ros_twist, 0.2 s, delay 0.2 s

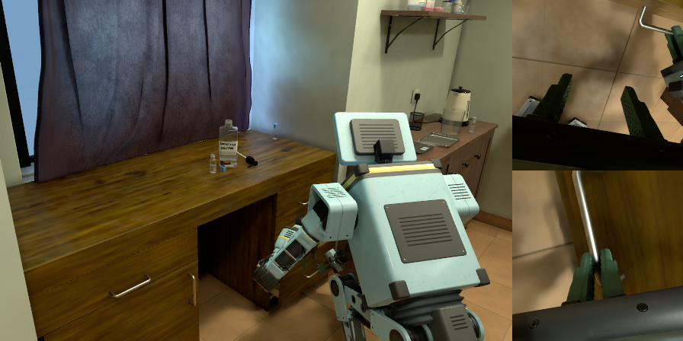R 588 40 187, 40 58 -71, 63 39 67, 10. L 416 187 368, 8 -20 -98, 52 -83 21, 60. Base. Camera -1010 862 1399, 90 -26 -36, -26 -96 4

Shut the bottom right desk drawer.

right_twist: {linear: {x: 0.058, y: 0.036, z: 0.000}, angular: {x: 0.00, y: 0.00, z: 0.00}}
right_gripper: {position: 0.000}
left_twist: {linear: {x: 0.000, y: 0.000, z: 0.000}, angular: {x: 0.00, y: 0.00, z: 0.00}}
left_gripper: {position: 0.060}
cmd_vel: {linear: {x: 0.000, y: 0.000}, angular: {z: 0.00}}
